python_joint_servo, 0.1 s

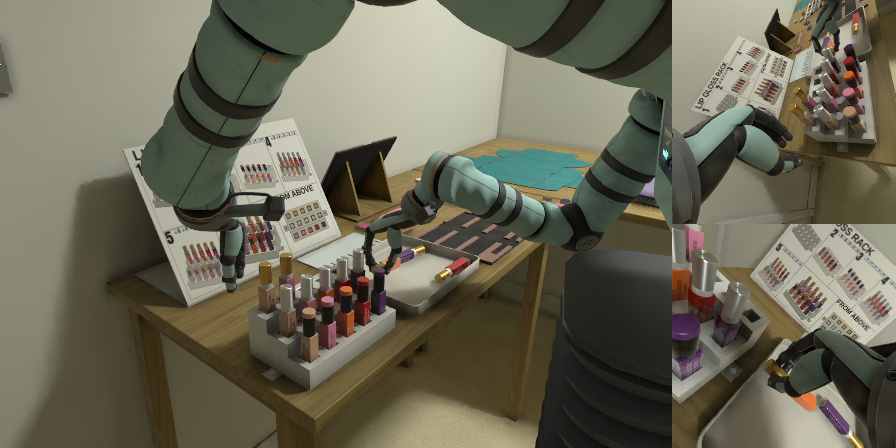R joints 22 15 -25 113 34 -104 81, 473 -113 65, 3 17 -99, 98 -18 0, 12, tips 13 26 104, 18 50 106, 4 52 105. L joints 113 54 -135 83 -9 32 93, 567 194 173, 0 0 -100, -46 89 0, 21, tips 13 -22 104, 18 -56 105, 4 -56 105. Torso joints 264. Base. Camera 224 652 466, 37 -85 -37, -92 -40 0
right.servo_j([0.377, 0.256, -0.431, 1.971, 0.587, -1.823, 1.405])
right.gripper.move(0.012)
right.move_thumb(0.013, 0.026, 0.104)
right.move_index(0.018, 0.050, 0.106)
right.move_middle(0.004, 0.052, 0.105)
left.servo_j([1.968, 0.941, -2.361, 1.450, -0.152, 0.563, 1.632])
left.gripper.move(0.021)
left.move_thumb(0.013, -0.022, 0.104)
left.move_index(0.018, -0.056, 0.105)
left.move_middle(0.004, -0.056, 0.105)
torso.move(0.264)
base.move(0.000, 0.000, 0.000)

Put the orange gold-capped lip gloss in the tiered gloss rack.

right.servo_j([0.345, 0.274, -0.365, 2.019, 0.647, -1.726, 1.399])
right.gripper.move(0.000)
right.move_thumb(0.015, 0.044, 0.098)
right.move_index(0.017, 0.037, 0.101)
right.move_middle(0.004, 0.046, 0.103)
left.servo_j([1.968, 0.941, -2.361, 1.449, -0.152, 0.564, 1.632])
left.gripper.move(0.022)
left.move_thumb(0.013, -0.023, 0.105)
left.move_index(0.018, -0.057, 0.105)
left.move_middle(0.004, -0.056, 0.106)
